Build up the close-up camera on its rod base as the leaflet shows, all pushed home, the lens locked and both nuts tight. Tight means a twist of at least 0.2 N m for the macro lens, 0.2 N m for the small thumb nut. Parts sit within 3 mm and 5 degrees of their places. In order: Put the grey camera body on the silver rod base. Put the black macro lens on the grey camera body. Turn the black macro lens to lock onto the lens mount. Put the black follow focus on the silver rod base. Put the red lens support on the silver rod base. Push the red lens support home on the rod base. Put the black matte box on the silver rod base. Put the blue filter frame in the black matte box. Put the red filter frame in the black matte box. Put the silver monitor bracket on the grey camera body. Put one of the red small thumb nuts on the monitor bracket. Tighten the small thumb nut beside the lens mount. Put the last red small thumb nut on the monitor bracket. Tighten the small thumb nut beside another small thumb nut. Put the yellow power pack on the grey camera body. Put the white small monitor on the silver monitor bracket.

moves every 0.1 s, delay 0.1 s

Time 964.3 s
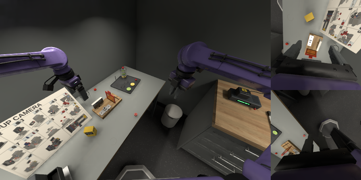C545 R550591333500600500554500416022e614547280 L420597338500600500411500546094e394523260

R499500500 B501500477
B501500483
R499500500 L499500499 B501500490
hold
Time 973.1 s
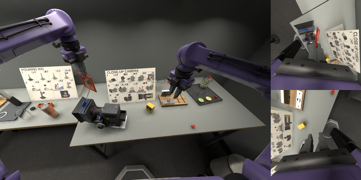C545 R549591333501600500554500416022e615546278 L429573356498600497548504587004e404530282

B491499547
R502500499 L502499500 B493499539
B495499530
L502500501 B496500521
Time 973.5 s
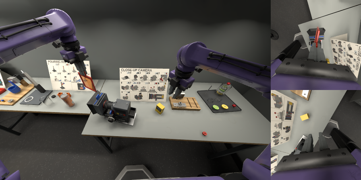C545 R550591333501600500554500416022e615546280 L429573356498600497548503587004e403530281

B497500513
R502501500 L502500501
hold
R501500500
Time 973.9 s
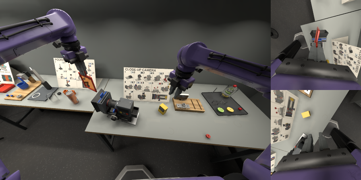C545 R550591333501600500554500416022e614547280 L429573356498600497548504587004e402530280

hold
hold
hold
L505501499500509500500
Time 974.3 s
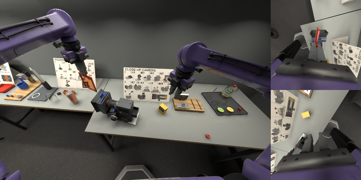C545 R550591333501600500554500416022e614547280 L429573356498600497548504587004e402530279

L511502499500520499500
L520506499500534499500
L526509498500543498500
L529512498500549498500
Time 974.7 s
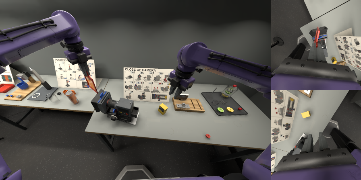C545 R550591333501600500554500416022e614547280 L434574356498600497571503570004e402531281

L528514498501551497500e495518512
L524518499501551498500e493521513
L519521500501550498500e492523512
L511523501501545498500e492522510
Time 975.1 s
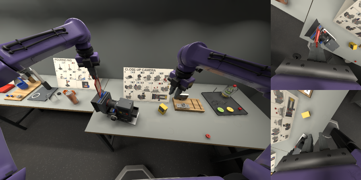C545 R550591333501600500554500416022e614547280 L443580355499600499599501514004e401537285

L504523501500537499500e491521507
L500521500500522499500
L499518500500510500500
L500512500
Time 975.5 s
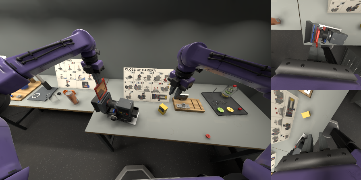C545 R550591333501600500554500416022e614547280 L445588356500600499596500473004e398544288

hold
hold
hold
hold
hold
